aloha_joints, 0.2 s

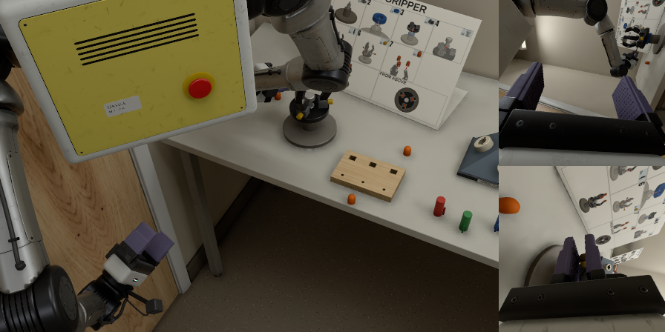R joints 21 27 -59 70 -20 -101 36, 439 -371 103, 19 -89 -41, 8 -40 91, 12. L joints -57 1 -4 92 123 -91 105, -28 69 208, 38 -84 37, 37 -23 -90, 94. Torso joints 602. Base. Camera -722 17 1100, 66 -15 -73, -31 -95 -9
[-0.987, 0.018, -0.074, 1.599, 2.143, -1.594, 1.839, 1.00, 0.365, 0.470, -1.031, 1.228, -0.348, -1.762, 0.631, 0.13, 0.602, 0.000, 0.000, 0.000]

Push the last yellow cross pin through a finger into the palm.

[-0.987, 0.018, -0.074, 1.599, 2.143, -1.594, 1.838, 1.00, 0.357, 0.479, -1.029, 1.245, -0.349, -1.768, 0.631, 0.00, 0.602, 0.000, 0.000, 0.000]
